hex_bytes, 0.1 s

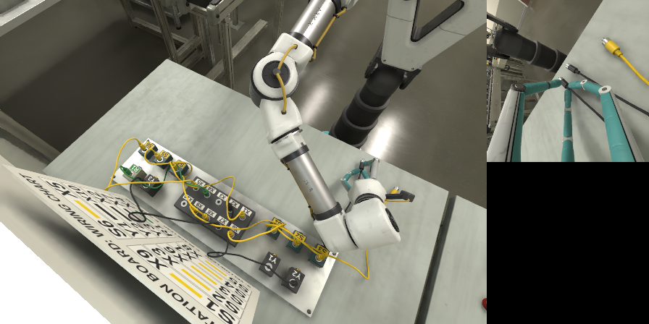R 347 658 304, 34 63 70, -28 78 -56, 14, tips 0 -22 200, 8 3 201, -8 5 201. Base. Camera 688, -2 89 46, 100 2 0

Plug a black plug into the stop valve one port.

7D97D172E732805806FFA800800800800800800800800800800800800
